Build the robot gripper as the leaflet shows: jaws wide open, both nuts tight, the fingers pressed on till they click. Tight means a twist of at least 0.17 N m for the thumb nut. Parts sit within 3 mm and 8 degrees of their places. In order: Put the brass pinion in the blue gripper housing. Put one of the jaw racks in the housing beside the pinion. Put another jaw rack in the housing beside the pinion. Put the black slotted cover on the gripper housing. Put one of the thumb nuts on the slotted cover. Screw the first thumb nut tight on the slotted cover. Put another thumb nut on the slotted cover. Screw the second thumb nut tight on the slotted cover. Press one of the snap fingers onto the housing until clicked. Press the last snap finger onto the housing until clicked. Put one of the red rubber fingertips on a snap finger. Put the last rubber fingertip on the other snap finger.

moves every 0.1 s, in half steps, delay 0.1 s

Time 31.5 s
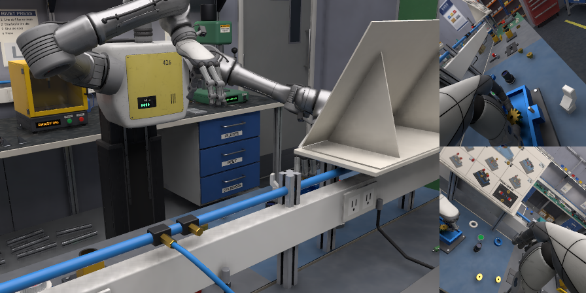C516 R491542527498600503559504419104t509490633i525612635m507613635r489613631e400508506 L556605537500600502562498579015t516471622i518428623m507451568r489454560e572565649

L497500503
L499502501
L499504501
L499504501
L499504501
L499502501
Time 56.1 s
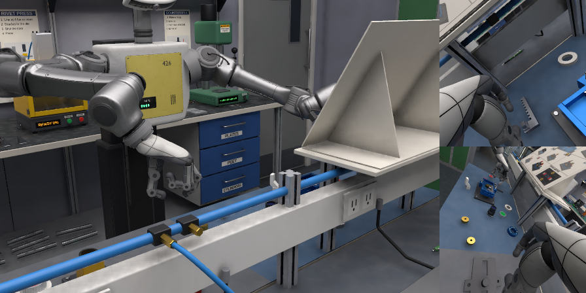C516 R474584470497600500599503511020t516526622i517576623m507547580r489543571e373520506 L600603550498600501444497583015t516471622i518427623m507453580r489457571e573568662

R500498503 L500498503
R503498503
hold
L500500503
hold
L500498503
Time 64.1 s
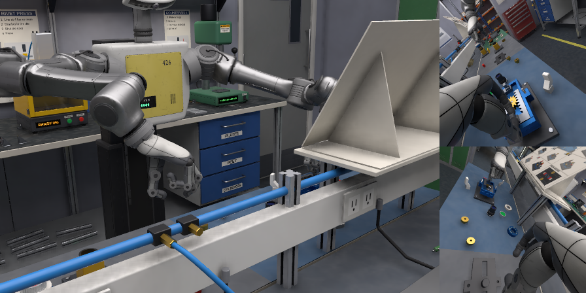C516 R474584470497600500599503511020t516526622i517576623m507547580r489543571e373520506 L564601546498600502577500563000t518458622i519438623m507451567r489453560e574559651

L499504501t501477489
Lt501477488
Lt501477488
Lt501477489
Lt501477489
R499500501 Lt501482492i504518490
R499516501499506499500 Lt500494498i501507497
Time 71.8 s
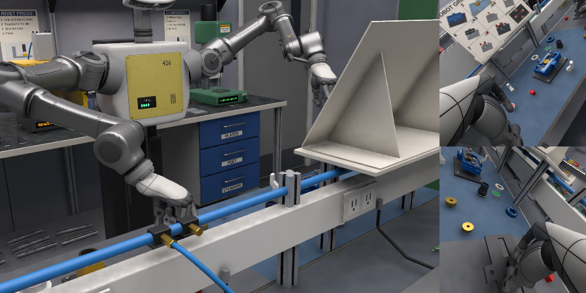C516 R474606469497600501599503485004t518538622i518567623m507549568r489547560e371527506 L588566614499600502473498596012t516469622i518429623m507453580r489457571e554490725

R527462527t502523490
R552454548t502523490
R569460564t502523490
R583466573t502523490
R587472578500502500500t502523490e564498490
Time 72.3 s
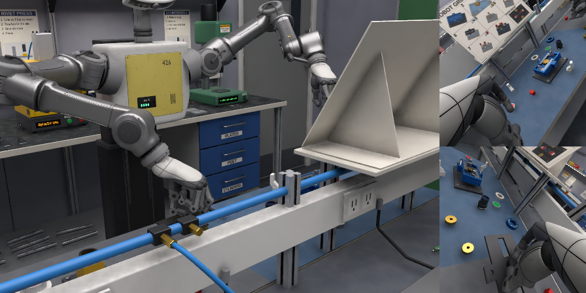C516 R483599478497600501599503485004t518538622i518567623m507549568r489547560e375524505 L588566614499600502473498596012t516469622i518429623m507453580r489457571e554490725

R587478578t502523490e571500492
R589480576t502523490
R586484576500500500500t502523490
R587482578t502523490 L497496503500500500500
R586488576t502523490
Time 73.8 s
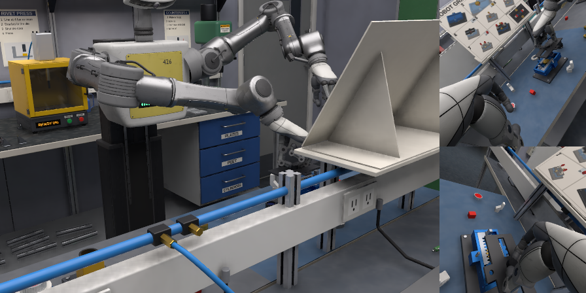C516 R551592537495600501598505481004t518538622i518567623m507549568r489547560e439529516 L588566614498600502473498596012t516469622i518429623m507453580r489457571e554489725

R529512525t502523490e534514523
R511508512t502523490
Rt502523490
Rt502523490
Rt502523490
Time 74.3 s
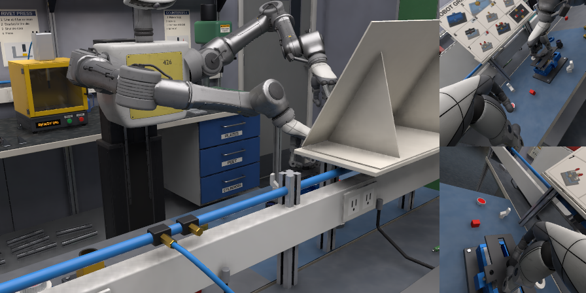C516 R558595543495600501598505482004t518538622i518567623m507549568r489547560e447532520 L588566614498600502473498596012t516469622i518429623m507453580r489457571e554489725

Rt502523490
Rt502523490
Rt502523490
R494496500t502523490
Rt502523490
Rt502523490
Rt502523490
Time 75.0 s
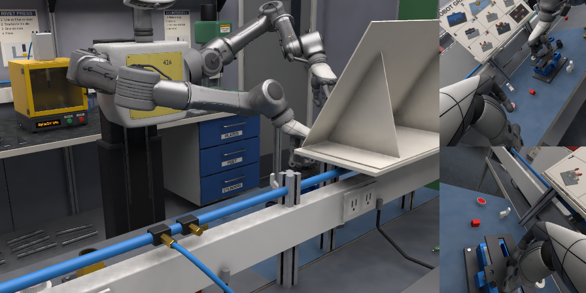C516 R558595543496600501598504482004t518538622i518567623m507549568r489547560e447532520 L588566614498600502473498596012t516469622i518429623m507453580r489457571e554490725

R497498500t502523490
R497500500t502523490
R497506500499502501500t502523490
R497510500t502523490
R497512500t502523490
R497510500t502523490
R497508503t502523490
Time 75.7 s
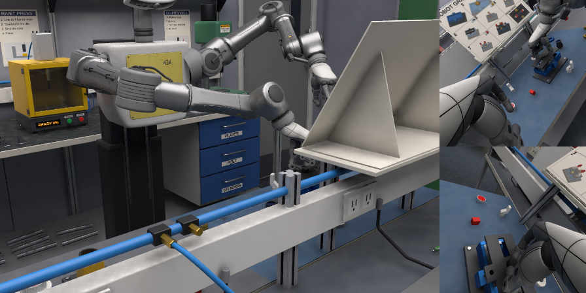C516 R558598542495600500598505481004t518538622i518567623m507549568r489547560e447533520 L588566614498600502473498596012t516469622i518429623m507453580r489457571e554490725

R497504503t502523490
R496504501t502523489
R497502500t502523489
Rt502523489
Rt501523490
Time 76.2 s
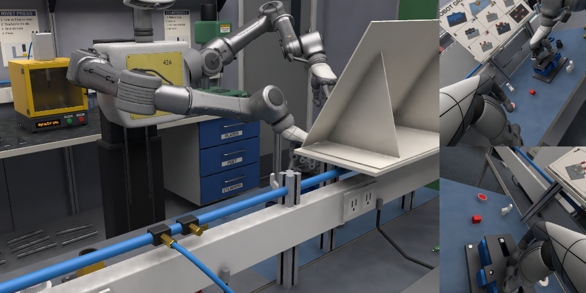C516 R558600543495600500598505481004t518538622i518567623m507549568r489547560e447535521 L588566614498600502473498596012t516469622i518429623m507453580r489457571e554490725

Rt501523490
Rt501523490
R496500501t501523490
R496502501t501523490
R497506500t501523490
R497506500t501523489
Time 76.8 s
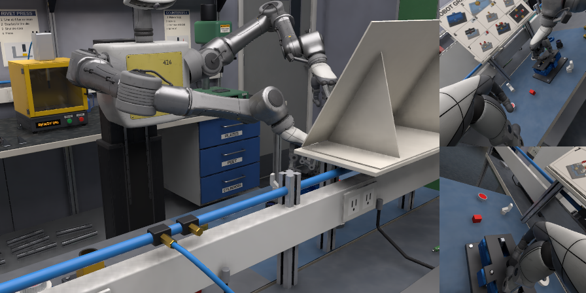C516 R558600543495600500598505481004t518538622i518567623m507549568r489547560e447535521 L588566614498600502473498596012t516469622i518429623m507453580r489457571e554490725

R497506500t501523489
R497506500t501523490
R497506500t501523490
R496504501t501523490
Rt501523490
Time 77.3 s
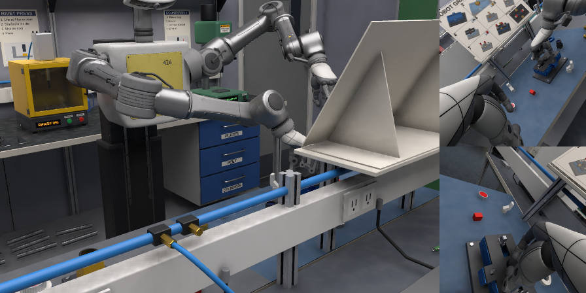C516 R558603542495600500598505481004t518538622i518567623m507549568r489547560e447537521 L588566614498600502473498596012t516469622i518429623m507453580r489457571e554490725

Rt501523490
R497500500t501523490
Rt501523490
Rt501523489
R497502500t501523489
R497504500t501523490
Rt501523490
Rt501523490
Rt501523490
Rt501523490
Rt501523490
Rt501523490
R496506501t501523490
R496508501t501523490
Rt501523490
Rt501523490
Rt501523490
Rt501523490
Rt500512496i502488495
Rt500500501i500499500
R497506500t500499500i500501500
hold
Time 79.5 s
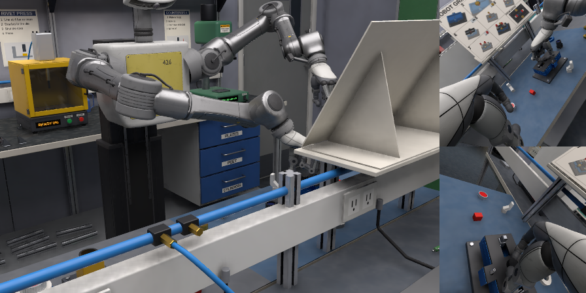C516 R558603543495600500598504481005t517537622i518567622m507549568r489547560e447537521 L588566614498600502473498596012t516469622i518429623m507453580r489457571e554490725

Rt500499500
Rt500499500i500501501 L497498500
R496498501t499495500i499506501m500500501
R496486501t498490500i498510501m500499506r500498505
R496470501i498511502
R496452501500500497500t499495501i499505501m500500506r500499506
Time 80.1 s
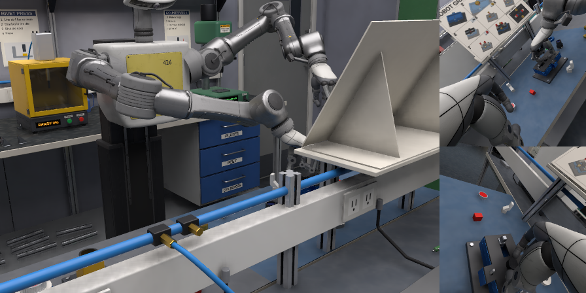C516 R558602542495600500598505481016t516529622i517575623m507548571r489546562e447537521 L588566614498600502473498596012t516469622i518429623m507453580r489457571e554490725

R496446501i500499501m500500506r500499506e500466497
R497452500501500499500i500496500m500500506r500499505
R499466501m500499505r500498504
R499484501
hold
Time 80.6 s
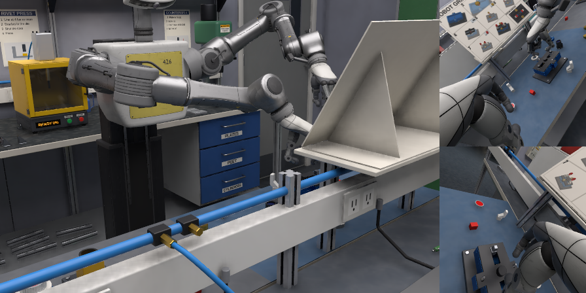C516 R558591543496600501598504481019t516526623i517575624m507547580r489544570e446530520 L588566614498600502473498596012t516469622i518429623m507453580r489457571e554490725

Rr500500501
hold
Ri500502502m500500501
Rt498494506i500510508m499501512
Rt496481512i503523512m498511534
Rt494469510i507531509m499541550
Rt495472505m500556543
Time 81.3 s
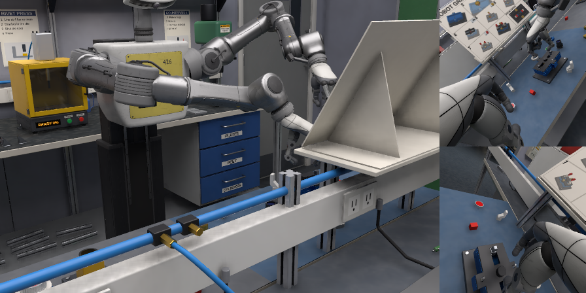C516 R558591543496600501598504481031t514520629i517586632m506547594r489543571e446529520 L588566614498600502473498596012t516469622i518429623m507453580r489457571e554490725

Rt497482500i506514499m502549521
Rm502531504
Rt500496499m501514499
hold
R485494495500498500500t500502500i500497500m500494499
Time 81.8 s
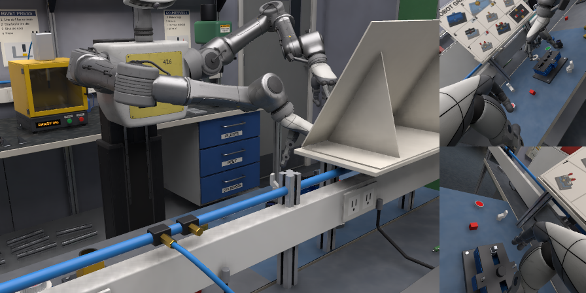C516 R558591543496600501598504481103t509492634i525612635m507610636r489543571e446529520 L588566614498600502473498596012t516469622i518429623m507453580r489457571e554490725

R467486487t501506500i500494500m500489500
R439484475501496499500t501509500i500491500m500488500
R412494466501494499500t502510500i500490500m500489500
R396508460500494500500t502510500i500490500m500490500e406498456
R391516458500494500500t502511500i500489500m500489500e401496460
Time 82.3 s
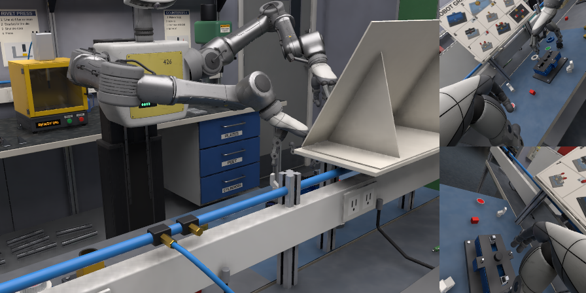C516 R547589538497600501599503483085t510499633i525602635m507599635r489543571e435529513 L588566614498600502473498596012t516469622i518429623m507453580r489457571e554490725

R392520455501494501500t502511500i500489500m500489500
R392522455501494501500t502511500i500489500m500489500
R392526455501494501500t502511500i500489500m500489500
R393530457501492501500t502510500i500489500m500495500
R400532459t501509501i500495500m500495500
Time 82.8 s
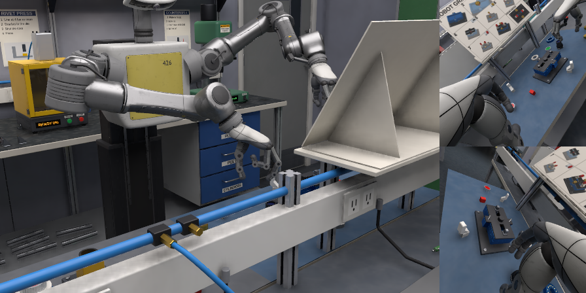C516 R520595527498600500599502489051t513516634i525585635m507582635r489543571e408530505 L588566614498600502473498596012t516469622i518429623m507453580r489457571e554490725

R410534463500494503500t500502501i500495500e421498496
R430534474t500502500e439500501
R453532481t500501500
R472524487501498501500t501508498i500496499m500496499r500500498
R487512495t500501500i501500500m499500500r501500500
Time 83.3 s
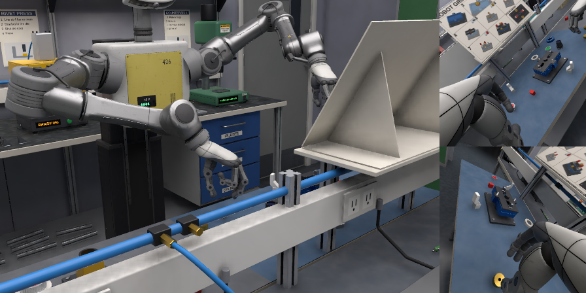C516 R501603518497600500600503493038t514523634i525577635m507577635r489543571e389531504 L588566614498600502473498596012t516469622i518429623m507453580r489457571e554490725

R494502500500500500500i500501500m500501500r501500500
Rt500498501r500500501
hold
hold
R496514501
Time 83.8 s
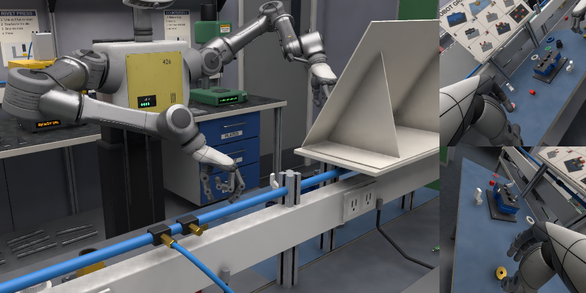C516 R499605518496600500600504493036t514525634i525577635m507577635r489543571e387531504 L588566614498600502473498596012t516469622i518429623m507453580r489457571e554490725

R496530501
R496540501
R496538501
R497532500
R497522500
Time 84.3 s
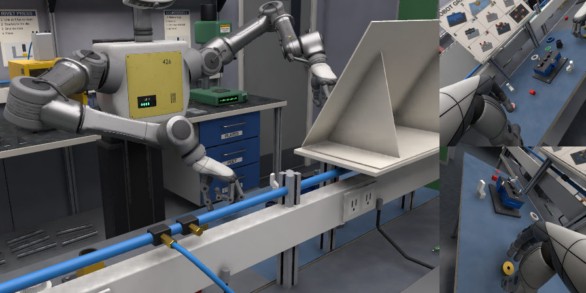C516 R499613518496600501600504493036t514525634i525577635m507577635r489543571e388537504 L588566614498600502473498596012t516469622i518429623m507453580r489457571e554490725

R499510501
hold
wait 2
R497500500t501504500i500497500m500497500
Rt501506500i500496500m500496500
R499500501i500496500m500496500
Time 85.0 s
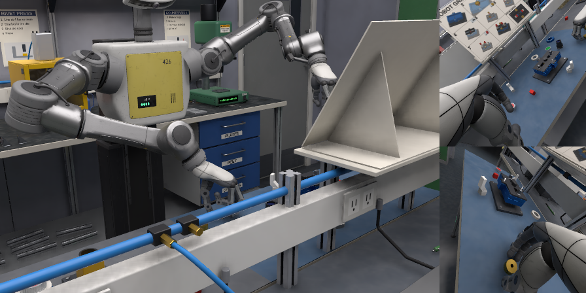C516 R499615518496600500600504493033t515527634i525576635m507576635r489543571e388539504 L588566614498600502473498596012t516469622i518429623m507453580r489457571e554490725

Rt501505500i500496500m500496500
Rt501504500i500496500m500496500
Ri500496500m500496500
Rt501504500i500495500m500496500
Rt500499500i500495500m500498500
Rt500501500i501500500m500499500
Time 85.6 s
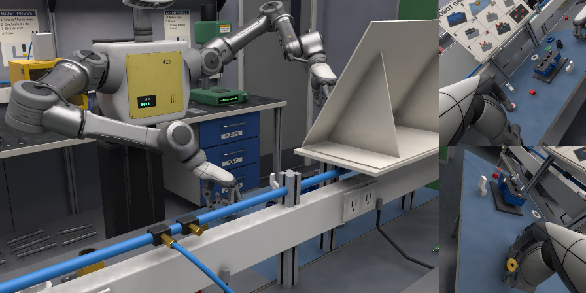C516 R499615518496600500600504493020t516533634i525569635m507570635r489543571e388539504 L588566614498600502473498596012t516469622i518429623m507453580r489457571e554490725

Rt501506498i500499499m500498499r500500499
R496496501t501513496i499497498m500496498r500500497
R496492501t502516495i499494498m500494497
R497486500t501513496i499493498r500500497
R497480500t501512497m499493498r500500497
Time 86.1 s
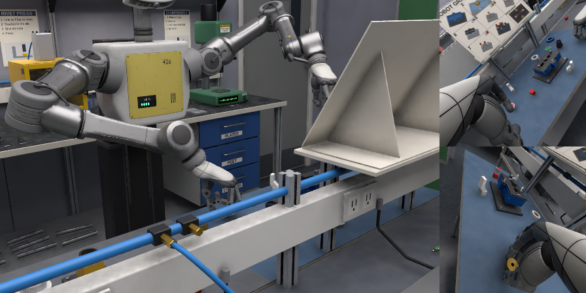C516 R499615518496600500600504493017t516535634i526569635m507569635r489543569e388539504 L588566614498600502473498596012t516469622i518429623m507453580r489457571e554490725

R499474501t501512497r500500497
R499466501t501512497r500500497
R497464500t501512496r500501497
R497466500t501513496r500501497
R499472501t501513496r500501497
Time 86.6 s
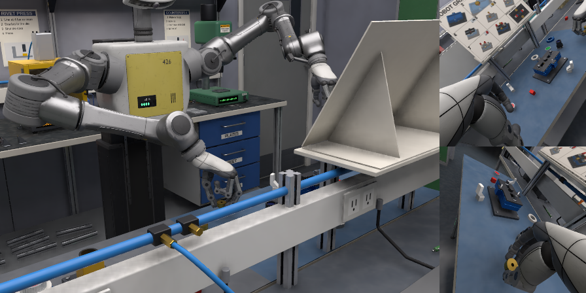C516 R499608518496600500600504493017t516535634i526568635m506568635r489544564e387535504 L588566614498600502473498596012t516469622i518429623m507453580r489457571e554490725

R499476501t500512496e504480499
Rt500512496r500501498e504484499
R497494500t500512496
Rt500512496r500502499
Rt500512496
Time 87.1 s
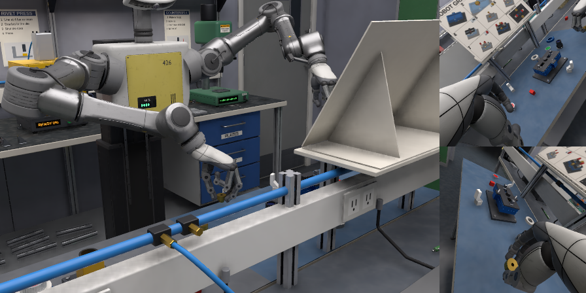C516 R499604518496600500600504493017t516535634i526568635m506568635r489545561e387531504 L588566614498600502473498596012t516469622i518429623m507453580r489457571e554490725

R500496503500498500500t500512496
R512484510500490500500t500512496
R530470521500478500500t500512496
R552462534500462500500t500512496
R569464546500450500500t500512497
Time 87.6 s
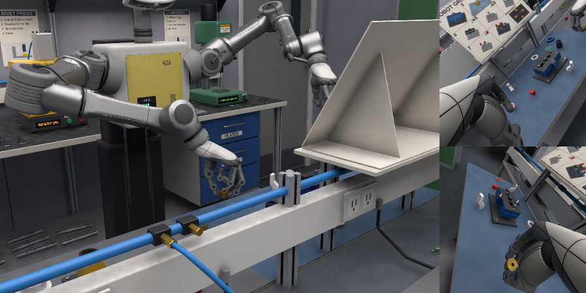C516 R502601520496600500600504501017t516535633i526568635m506568635r489547560e390528504 L588566614498600502473498596012t516469622i518429623m507453580r489457571e554490725

R577466549500446497500t500512497
R580472552500444497500t499512497
R581476550499444499500t499512496
R581480550500442500500t499512496
R581482550500442500500t499512496
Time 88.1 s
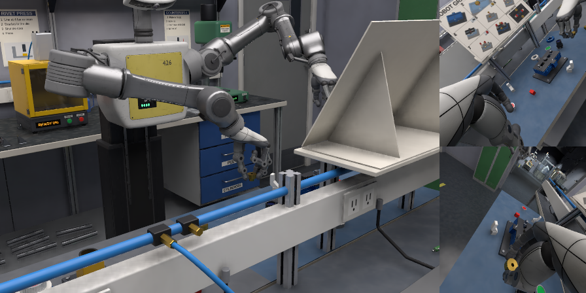C516 R521594533497600498589503546017t516535634i526568635m506568635r489547560e414521506 L588566614498600502473498596012t516469622i518429623m507453580r489457571e554490725

R580486552501442499500t499512496
R577488552500444497500t499512496m500494497
R571492549500446497500t499512496e617526563
R563496542499452499500t499512496e613520570
R554500535499462499500t499512497e599514572
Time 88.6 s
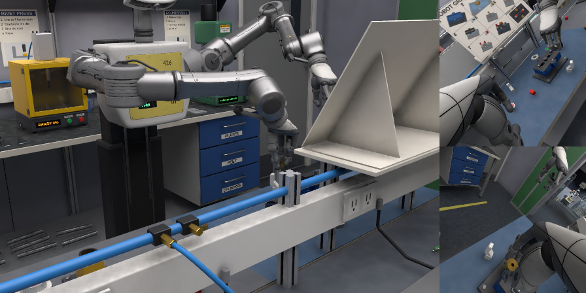C516 R542591546499600498555502584017t516535634i526568635m506568635r489547560e443530518 L588566614498600502473498596012t516469622i518429623m507453580r489457571e554490725

R537510526500474500500t499512497
R522510518500482500500t499512497
R507512510t499512497
Rt499512496
R496498498499500499500t498512496
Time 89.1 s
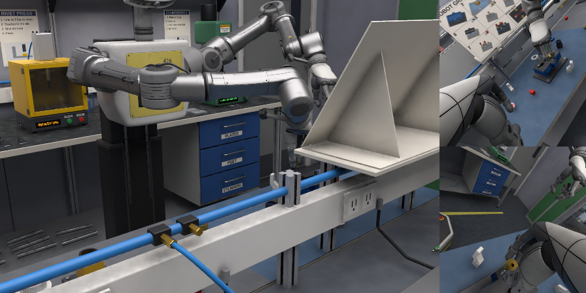C516 R551593552499600499534502594017t516535634i526567635m506568635r489547560e459533530 L588566614498600502473498596012t516469622i518429623m507453580r489457571e554489725

Rt498512496
Rt498512497
Rt498512497
R497502500t498512497
R497508500499500501500t498513496i499495499
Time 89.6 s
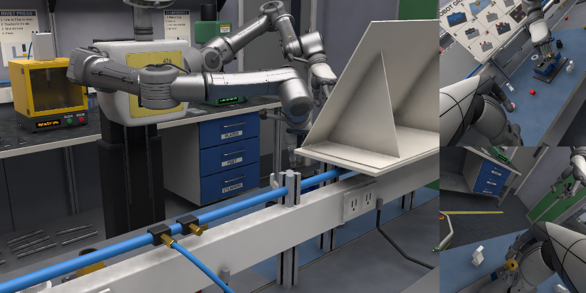C516 R551593552500600498534502594017t516535634i526567635m506568635r489547560e459533530 L588566614498600502473498596012t516469622i518429623m507453580r489457571e554489725

R497510500t498513496
R496508501t498513496
R496506501t498512496
R496506501t498512496i499494498
R496504501t498512496
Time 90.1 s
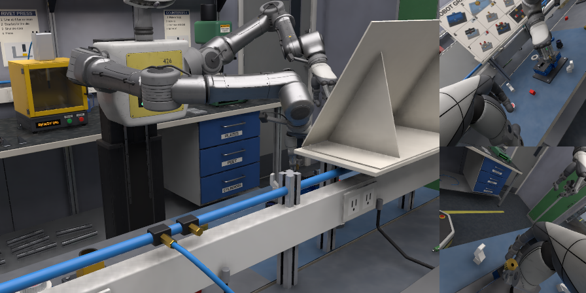C516 R551596552499600498534503594017t516535634i526568635m506568635r489547560e460534531 L588566614498600502473498596012t516469622i518429623m507453580r489457571e554489725

R496502501t498512496
Rt497512496
Rt497512496
Rt497512496
Rt497512496
R497498500t497512496
R497502500t497512496
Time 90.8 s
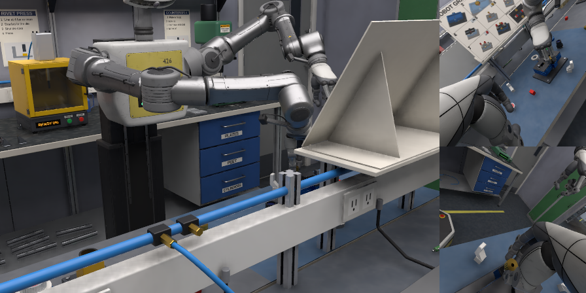C516 R551597552499600498534503594017t516535634i526567635m506568635r489547560e460535531 L588566614498600502473498596012t516469622i518429623m507453580r489457571e554489725

R496506501t497512496
Rt497512496
R496500501t497512496
Rt497512496m501495498
Rt497512496
R497500500500508500500t497512496
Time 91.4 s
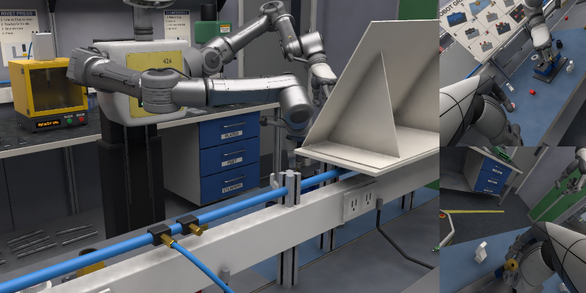C516 R551598552499600498534503594017t516535634i526567635m507568634r489547560e460535531 L588566614498600502473498596012t516469622i518429623m507453580r489457571e554489725

R497500500499546501500t497512496
R497498500499586501500t497513497e433472442
R494498500501596499500t497513497e436438445
R494498500502586496500t497512497
R497500500500578497500t496512496
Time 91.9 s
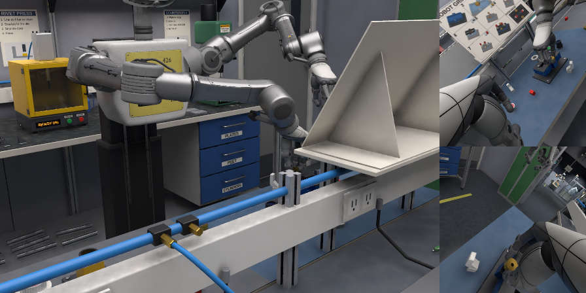C516 R551598552497600498578504563017t516535634i526567635m508569635r489547560e450529522 L588566614498600502473498596012t516469622i518429623m507453580r489457571e555489725

R499498501501574499500t496512496m499494498e494424503
R496498501501568499500t497512496e500448506
R494500503501564499500t497513496
R496500501500572500500t497512496
R497500500500592500500t496512496
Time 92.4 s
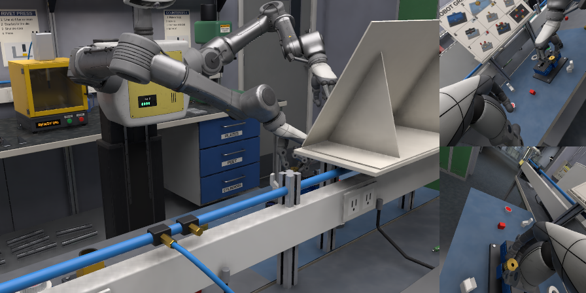C516 R552598551496600501600504505017t516535634i526567635m507569635r489547560e446514521 L588566614498600502473498596012t516469622i518429623m507453580r489457571e554490725

R499500501500610500500t496512496e534542520
R499500501499618499500t496512496e558528539
R500498500499620501500t496512496e574518557
R500498500499620501500t496512496e582518569
R497500500498618504500t496513496e584520580
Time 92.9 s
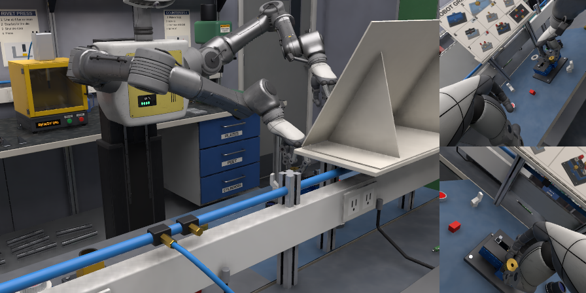C516 R552598550499600505560505420017t516534634i526567635m507568634r489547560e455522526 L588566614498600502473498596012t516469622i518429623m507453580r489457571e554489725

R497498500498618504500t496513496i499496499e584524589
R497498500498602504500t497514496m500496499e571526584
R496498501497558503500t497514496
Rt496514496
Rt496513496m500495498
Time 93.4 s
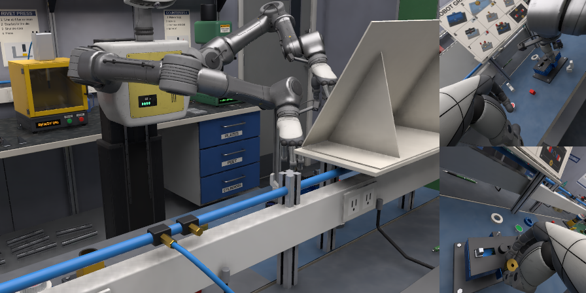C516 R552598549502600504487504401017t516534634i526567635m507568635r489547560e471527543 L588566614498600502473498596012t516469622i518429623m507453580r489457571e554490725

Rt496513496
Rt498508498i499497499m500497499
R494498500501502501500t500501500i500499500m500499500
Rt500499500i500501500m500501500
R494498500m500501500
